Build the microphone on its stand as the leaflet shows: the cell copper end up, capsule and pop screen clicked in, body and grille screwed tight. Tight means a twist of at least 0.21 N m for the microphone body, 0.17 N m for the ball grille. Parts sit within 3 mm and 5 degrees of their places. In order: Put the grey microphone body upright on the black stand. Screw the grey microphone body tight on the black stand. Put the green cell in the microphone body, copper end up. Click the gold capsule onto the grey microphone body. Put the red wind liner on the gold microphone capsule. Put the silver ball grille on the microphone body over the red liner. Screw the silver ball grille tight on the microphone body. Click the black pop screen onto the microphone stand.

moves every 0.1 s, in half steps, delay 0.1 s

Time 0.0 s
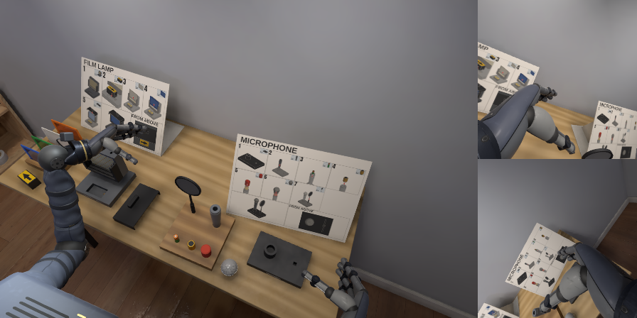C552 R549667302454523586584541535096t515488623i521606624m504606625r487607622l472604602e554718217 L426674398590543500494513401096t515512623i521394624m504394625r487393622l472396602e374729337

hold
R500498500 L500498500
R500492500e500492500 L500492500e500492500
R500484500e500484500 L500484500e500482500
R500474500e498476501 L500474500e499474498
R499468498e498468501 L499468498e499468498
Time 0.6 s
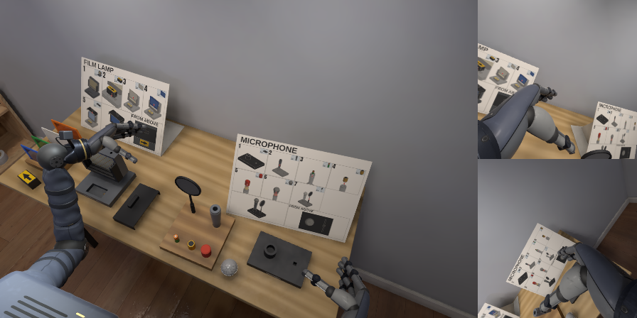C552 R549664302454523586584541535096t515488623i521606624m504606625r487607622l472604602e554715217 L426671398590543500494513401096t515512623i521394624m504394625r487393622l472396602e374725337

R499460498e500462500 L499462498e500462500
R500454500e504454500 L500454500e501456504
R500448500e508446499 L500446500e501450508
R500450500e506450500 L500452500e500454504
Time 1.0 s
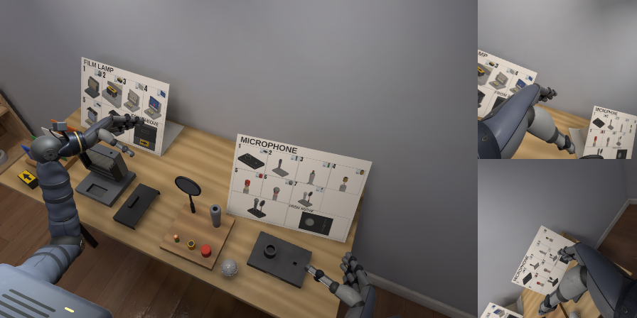C552 R549656302454523586584541535096t515488623i521606624m504606625r487607622l472604602e555708217 L426663398590543500494513401096t515512623i521394624m504394625r487393622l472396602e374718338

R500458500e500458500 L500458500e498458501
R500462500e498462501 L500460500e499460498
R500460500e498460501 L500460500e500460500
R500458500e500458500 L500458500e500460500
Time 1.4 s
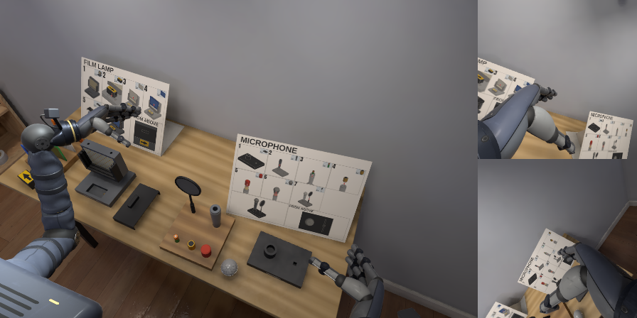C552 R549646302454523586584541535096t515488623i521606624m504606625r487607622l472604602e556697217 L426653398590543500494513401096t515512623i521394624m504394625r487393622l472396602e374709338

R500456500e502456499 L500458500e500458500
R500460500e500460500 L500460500e500460500
R500462500e498464501 L500462500e500462500
R500462500e498464501 L500462500e499462498
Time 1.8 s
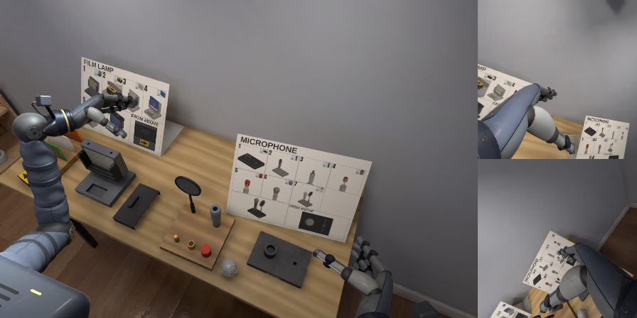C552 R549636302454523586584541535096t515488623i521606624m504606625r487607622l472604602e556686217 L426643398590543500494513401096t515512623i521394624m504394625r487393622l472396602e374698338

R500458500e500458500 L500458500e500458500
R497460499e499460498 L499458498e500460500
R497462499e500462500 L497460499e500462500
R500462500e500462500 L498462501e500462500
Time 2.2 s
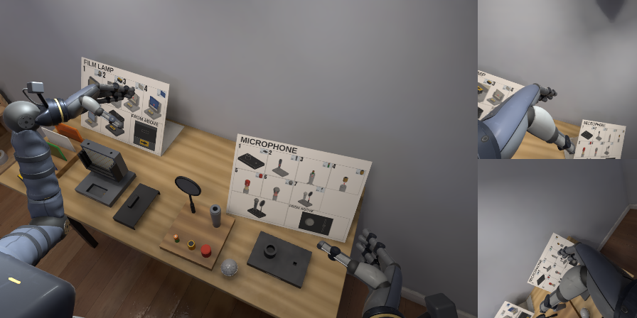C552 R549627302454523586584541535096t515488623i521606624m504606625r487607622l472604602e556678217 L426634398590543500494513401096t515512623i521394624m504394625r487393622l472396602e374689338

R500460500e500462500 L500462500e502462499
R500458500e500460500 L500460500e500460500
R500460500e498460501 L500460500e499460498
R500460500e498460501 L500458500e500458500
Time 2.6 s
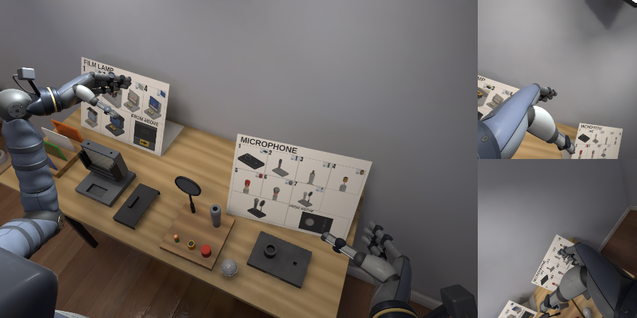C552 R549619302454523586584541535096t515488623i521606624m504606625r487607622l472604602e556671217 L426627398590543500494513401096t515512623i521394624m504394625r487393622l472396602e374682338

R500458500e500460500 L500458500e500458500
R500458500e500458500 L500458500e500460500
R500460500e500460500 L500460500e500460500
R500462500e500462500 L500462500e499462498
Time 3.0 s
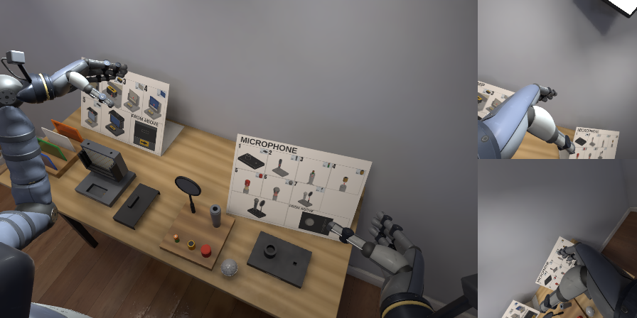C552 R549610302454523586584541535096t515488623i521606624m504606625r487607622l472604602e556662217 L426618398590543500494513401096t515512623i521394624m504394625r487393622l472396602e374673338

R500460500e500460500 L500460500e500460500
R500460500e500460500 L499460498e502460499
R500460500e500460500 L499460498e502460499
R499460498e500460500 L500460500e500460500
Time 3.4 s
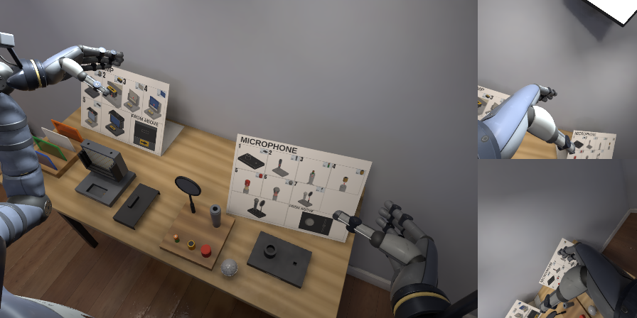C552 R549601302454523586584541535096t515488623i521606624m504606625r487607622l472604602e556651217 L426608398590543500494513401096t515512623i521394624m504394625r487393622l472396602e374662338

R499460498e498462501 L500460500e499460498
R500464500e494466500 L500464500e500462496
R500472500e491472499 L500472500e501468491
R500480500e493480498 L500480500e500478494
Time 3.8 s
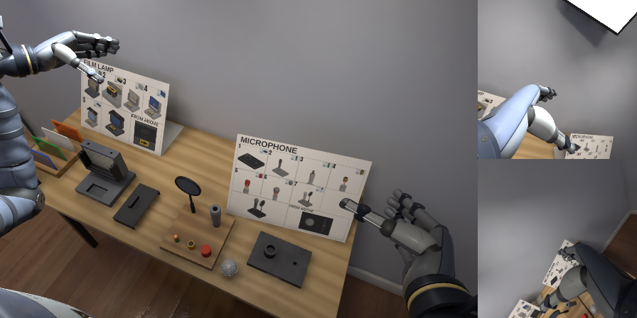C552 R549593302454523586584541535096t515488623i521606624m504606625r487607622l472604602e555645217 L426601398590543500494513401096t515512623i521394624m504394625r487393622l472396602e374656338

R500486500e498486501 L500488500e499486498
L500494500
hold
hold
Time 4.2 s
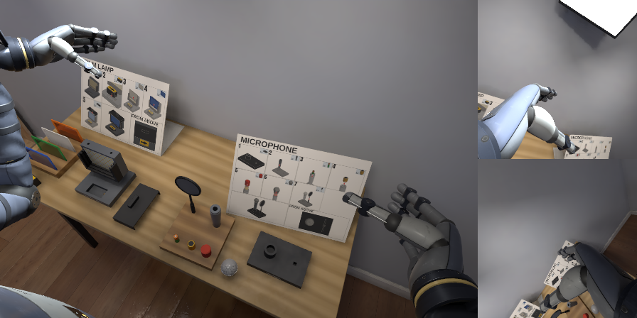C552 R549590302454523586584541535096t515488623i521606624m504606625r487607622l472604602e554642217 L426598398590543500494513401096t515512623i521394624m504394625r487393622l472396602e374653337

hold
hold
E493510
E478533
E461558
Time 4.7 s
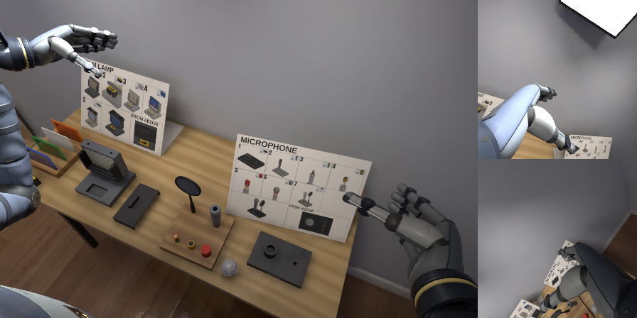C552 R549590302454523586584541535096t515488623i521606624m504606625r487607622l472604602e554642217 L426598398590543500494513401096t515512623i521394624m504394625r487393622l472396602e374653337

E452570
E460559
hold
hold
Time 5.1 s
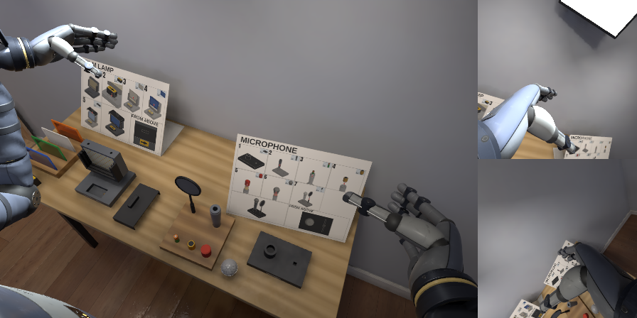C552 R549590302454523586584541535096t515488623i521606624m504606625r487607622l472604602e554642217 L426598398590543500494513401096t515512623i521394624m504394625r487393622l472396602e374653337

hold
hold
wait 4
Ri501500500r500492501l500499501
Ri502500500m501500500r500462496l502480507
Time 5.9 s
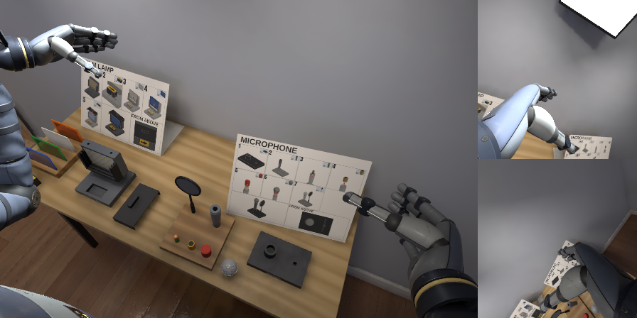C552 R549590302454523586584541535096t515488623i521606624m504606625r487607622l472604602e554642217 L426598398590543500494513401096t515512623i521394624m504394625r487393622l472396602e374653337

Rm502500500r502438471l505448498
Rr503449450l507439471
Ri501500500r503477452l505461452
Rl502488465
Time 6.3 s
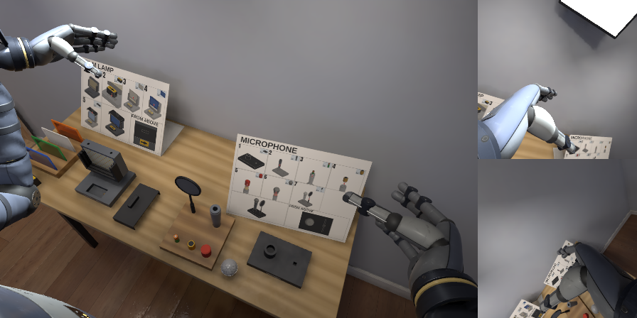C552 R549590302454523586584541535096t515488623i523606624m506606625r490541582l478542587e554642217 L426598398590543500494513401096t515512623i521394624m504394625r487393622l472396602e374653337

Rr500500492l500501484
Rr500500498l501500497
R493510507496496498500t500508501i500489501m500492500l500501497
R482530519491486494500t500512501i500485501m500488500
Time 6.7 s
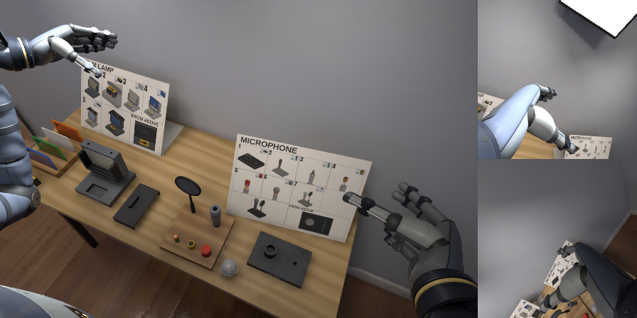C552 R549590302454523586584541535096t515488623i524605624m506606625r490540567l479538562e554642217 L426598398590543500494513401096t515512623i521394624m504394625r487393622l472396602e374653337

R470554534487476487500t500513501i500487500m500488500
R458576549481468482500t500512500i500489500m500488500
R451588556477462476500t500511500i500495500m500489500
R447592558478460474500t500505500i500495500m500495500
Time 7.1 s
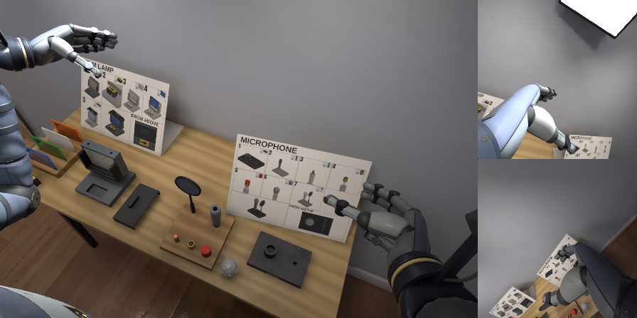C552 R543602309443535574581538544072t515503624i524588625m506591625r490541566l478539560e554642216 L426598398590543500494513401096t515512623i521394624m504394625r487393622l472396602e374653337

R446592559480458473500t500501500i500499500m501500500
R444592560481458472500t500509500i500495500m500496500r500500499l501500499
R444594560485460469500t500502500i500499500m500497500r500499500l501500500e514496551
R441594560486460468500t500509500i500495500m500495500r500500499l500500499e503512567
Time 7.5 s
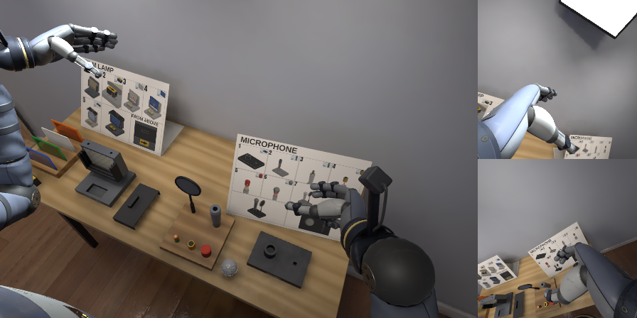C552 R530623321433558547571531564059t515510624i524583625m506586625r490541566l479539559e557638220 L426598398590543500494513401096t515512623i521394624m504394625r487393622l472396602e374652337

R440594561488460467500t500497500i500501500m501500500r500500501l500500501e493522576
R441594560490460466500i500502500m500501500
R440594561493458467500
R438594559494458466500
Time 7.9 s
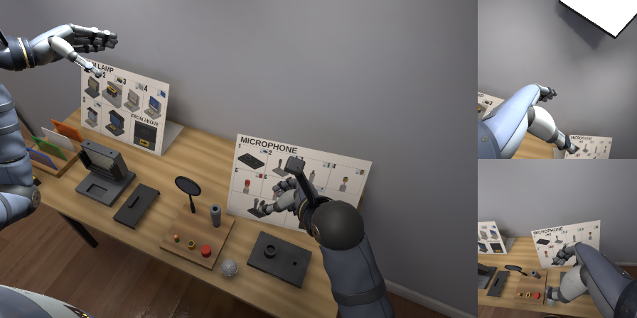C552 R516647334440578517552521583056t515511625i524583625m506583625r490540566l479539560e555644240 L426598398590543500494513401096t515512623i521394624m504394625r487393622l472396602e374652337

R438594559498460463500
R438594559500460464500
R437596558501460466500
R437596558504458466500
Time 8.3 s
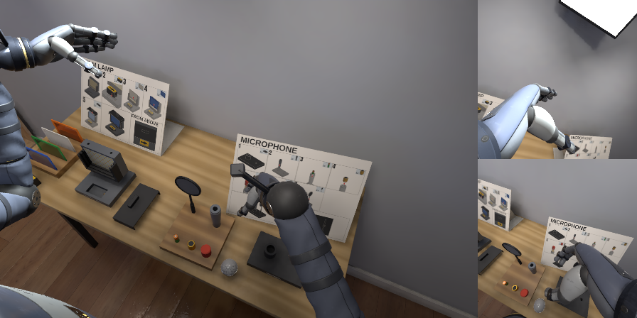C552 R503669346460592500528513595058t515510624i524583625m506583625r490540567l479539560e547649255 L426598398590543500494513401096t515512623i521394624m504394625r487393622l472396602e374652337

R437594558506458465500
R438594555509460466500
R442588550511464469500l500500499
R450576544511468473500
